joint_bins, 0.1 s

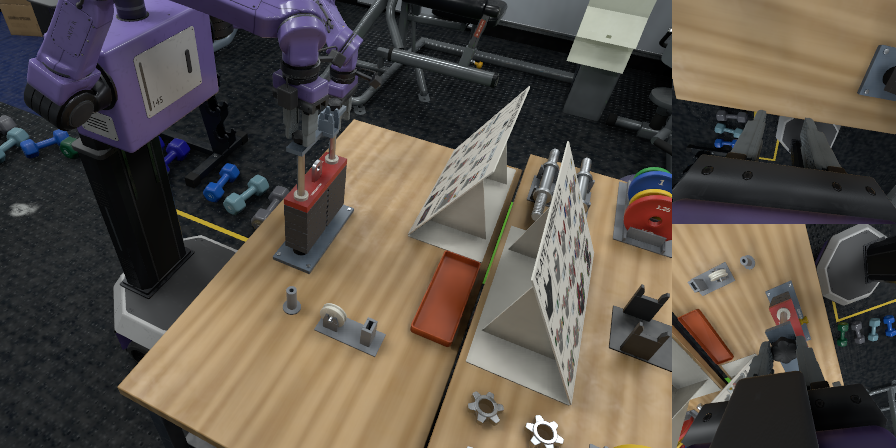R joints 158 -12 13 81 32 -88 142, 520 -87 1082, 0 0 -100, -98 19 0, 32. L joints 93 70 85 119 -55 -107 -97, 439 278 892, 0 0 -100, 0 -100 0, 47. Torso joints 690. Base. Camera 923 -804 1631, -29 66 -69, 90 44 5

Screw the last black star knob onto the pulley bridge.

128 126 126 128 131 128 137 72 128 128 128 128 128 128 128 126 128 128 128 128
